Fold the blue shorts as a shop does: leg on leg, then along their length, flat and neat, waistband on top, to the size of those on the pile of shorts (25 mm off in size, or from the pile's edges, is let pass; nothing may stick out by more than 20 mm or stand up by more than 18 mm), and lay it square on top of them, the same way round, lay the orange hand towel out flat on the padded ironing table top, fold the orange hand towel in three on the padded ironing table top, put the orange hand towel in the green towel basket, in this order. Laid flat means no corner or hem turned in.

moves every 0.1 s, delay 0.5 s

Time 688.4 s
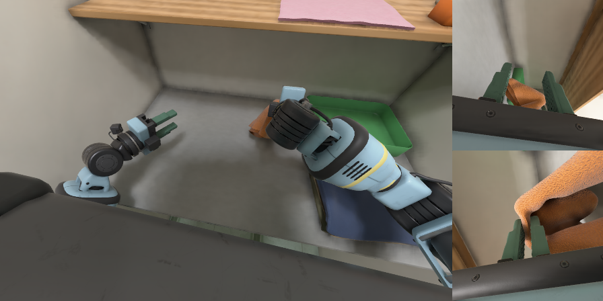C554 R540581349521545587496589455011e596582276 L455592339555512582523403498046e406621227 E508553

hold
hold
hold
hold
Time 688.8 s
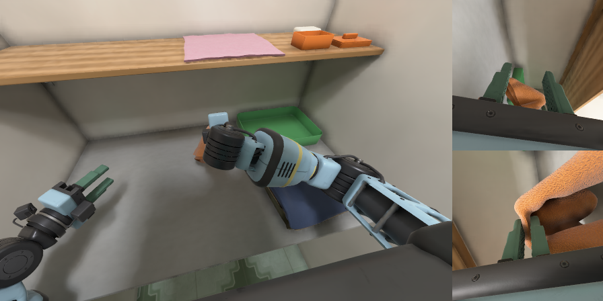C544 R485585352482545587516589457011e567585309 L412596305515512598522403509046e416624184 E483544

hold
hold
hold
hold
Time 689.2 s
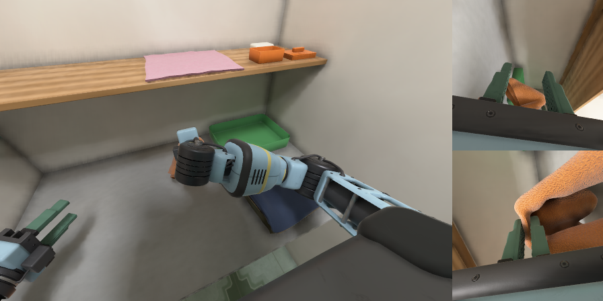C543 R474586349474545585520589459011e560586314 L406596297506512599521403510046e421625176 E478542

hold
R502499505
R504497509501500501500
R505497512502501501500
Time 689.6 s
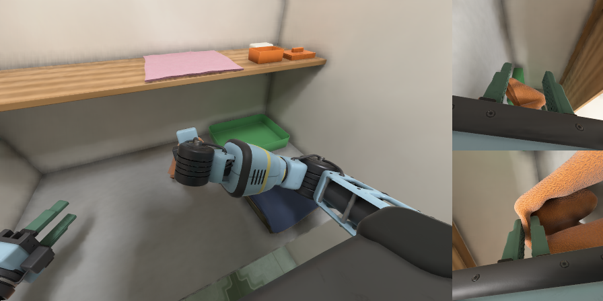C543 R474586349474545585520589459011e560586314 L406596297506512599521403510046e421625176 E478542

R506497514502501501500
R507496515502500501500
R509496517502500501500
R511497519502501501500
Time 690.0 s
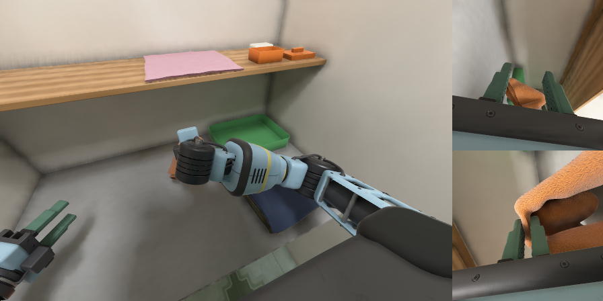C543 R475585351474544586519589460011e561586315 L406596297506512599521403510046e421625176 E478542

R512497520502501501500
R514497522503501502500
R514498523503500502500
R516498525503500501500
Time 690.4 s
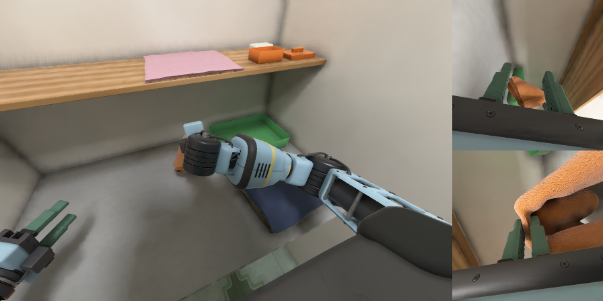C543 R478584358474542587518591462011e565585315 L406596297506512599521403510046e421625176 E478542

R518498526503501501500
R520499527502501502500
R523499530503500502500
R527499533503500501500e524492499
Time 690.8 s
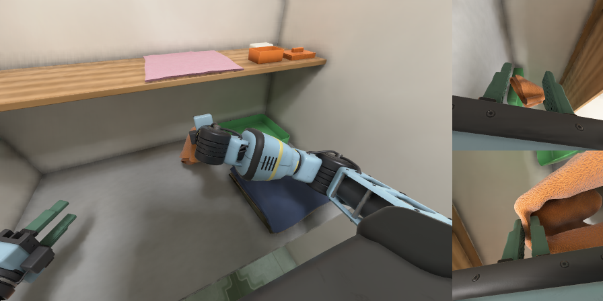C543 R484583368474538589516592465011e571584316 L406596297506512599521403510046e421625176 E478542

R531500535503500501500
R532500536
R532501535502500501500
R531501534
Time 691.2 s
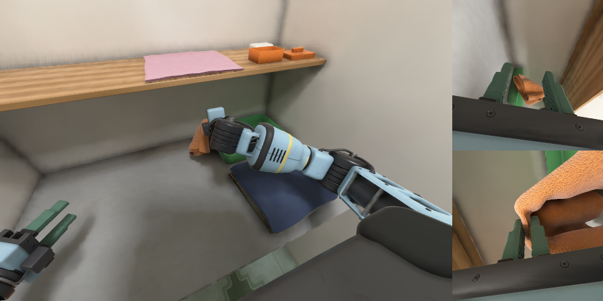C543 R492582380474534590514594469011e579583315 L406596297506512599521403510046e421625176 E478542

R528502531
R523502527
R519502524499500500500
R516504521
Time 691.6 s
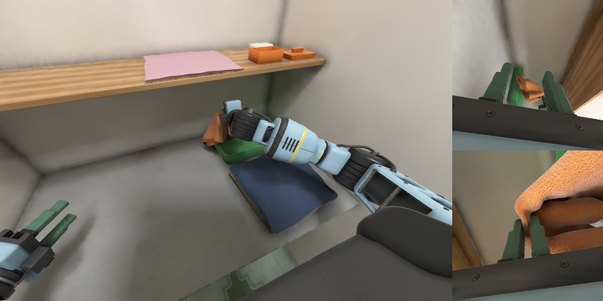C543 R506582396474531591513595472011e589579314 L406596297506512599521403510046e421625176 E478542

R514506519499500499500
R511509516498500499500
R510509514498500499500
R508510512498500499500
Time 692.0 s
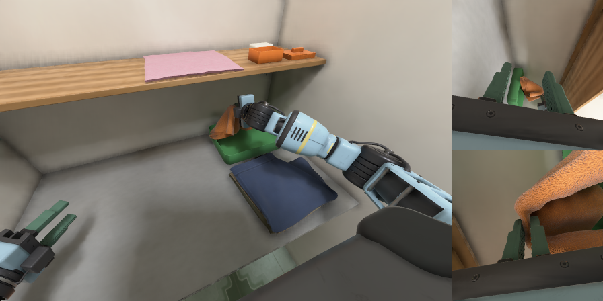C543 R516583409474531591513595471011e593577314 L406596297506512599521403510046e421625176 E478542

R506510510498500499500
R505509509498500499500
R504508507
R503505504499500500500
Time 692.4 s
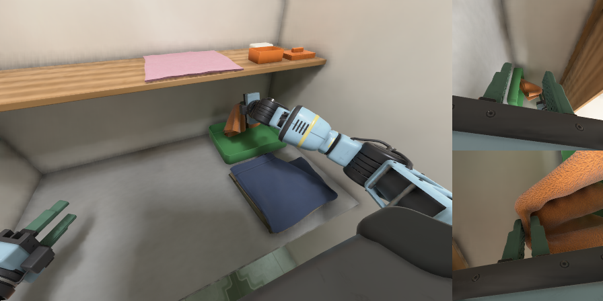C543 R522587416474534590514594469011e592576315 L406596297506512599521403510046e421625176 E478542

hold
hold
hold
hold
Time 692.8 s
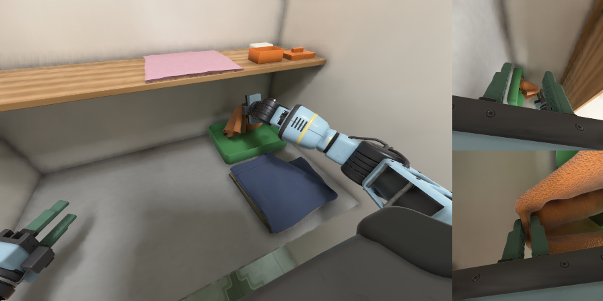C543 R524591420474536590515593467011e591576315 L406596297506512599521403510046e421625176 E478542

hold
hold
hold
hold
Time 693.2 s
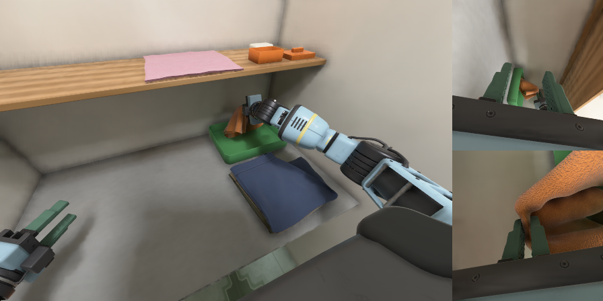C543 R524591421474537589515593466011e591576315 L406596297506512599521403510046e421625176 E478542

hold
hold
hold
hold
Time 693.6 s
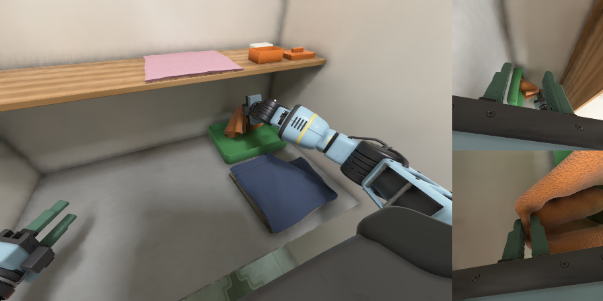C543 R524591421474537589515593466011e591575315 L406596297506512599521403510046e421625176 E478542

hold
hold
hold
hold
